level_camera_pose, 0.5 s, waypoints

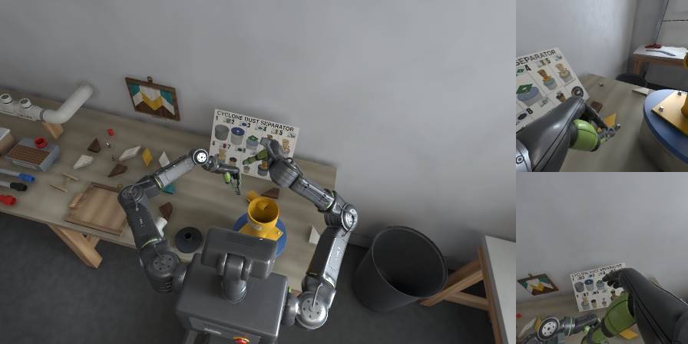R 54 821 709, -64 64 43, 56 0 83, 96, tips 15 -12 123, 21 106 124, 3 107 126, -13 107 121, -28 104 102. L -9 1135 765, 32 83 -46, -84 2 -54, 0, tips 16 -41 124, 17 -54 125, 6 -45 63, -10 -43 56, -22 -42 51. Base. Camera 1314, 6 80 60, 100 -7 0
R513705427436564543556500583096t500500500i500500500m500500500r500500500l500500500 L498784441532583454416502446000t500500500i500500500m500500500r500500500l500500500 B500500500

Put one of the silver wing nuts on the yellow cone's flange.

R514705427m500500499r500499500 L517775423502583444400503500000t503481493i504518492
